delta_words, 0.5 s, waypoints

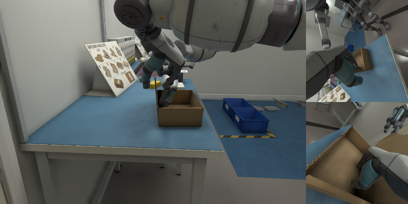R 48 309 843, -26 97 1, -7 -1 -100, 30, tips 20 23 153, 21 93 155, 9 54 93. L 12 152 619, -29 84 45, -90 -8 -43, 26, tips 21 -25 153, 22 -90 155, 9 -54 93. Base. Camera 332, 0 32 95, 100 0 0

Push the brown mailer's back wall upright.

R right 2 down 14 away 1 tipright 1 open 1t509500500i500501500m500500500 L left 6 up 1 tipnear 1 cw 3 tipleft 2 close 1t500500500i500500500m500500500 B500500500
